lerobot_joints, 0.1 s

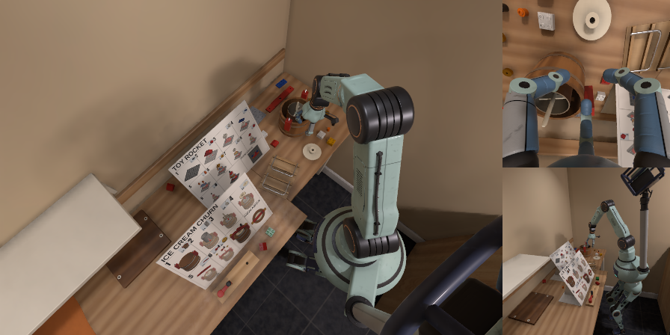R joints 60 25 107 15 42 -118, 241 -414 960, 7 -1 -100, 67 74 4, 52, tips 0 -34 147, 30 17 147, -29 17 147. Torso joints 280. Base. Camera 245 181 1861, 16 -34 -93, -94 -34 -4
{"j1.pos": 60.3, "j2.pos": 25.1, "j3.pos": 107.5, "j4.pos": 14.8, "j5.pos": 42.0, "j6.pos": -118.4, "grip.pos": 36, "thumb_x.pos": 0.0, "thumb_y.pos": -33.5, "thumb_z.pos": 147.0, "index_x.pos": 29.7, "index_y.pos": 16.9, "index_z.pos": 146.8, "middle_x.pos": -29.2, "middle_y.pos": 16.9, "middle_z.pos": 146.7, "t1.pos": 280.0, "forward.pos": 0.0, "left.pos": 0.0, "turn_left.pos": 0.0}

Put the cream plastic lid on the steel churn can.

{"j1.pos": 60.8, "j2.pos": 28.4, "j3.pos": 113.1, "j4.pos": 14.5, "j5.pos": 34.4, "j6.pos": -119.1, "grip.pos": 37, "thumb_x.pos": 0.0, "thumb_y.pos": -34.1, "thumb_z.pos": 147.1, "index_x.pos": 29.7, "index_y.pos": 16.5, "index_z.pos": 146.8, "middle_x.pos": -29.9, "middle_y.pos": 16.8, "middle_z.pos": 146.6, "t1.pos": 280.0, "forward.pos": -0.2, "left.pos": -0.1, "turn_left.pos": 0.0}
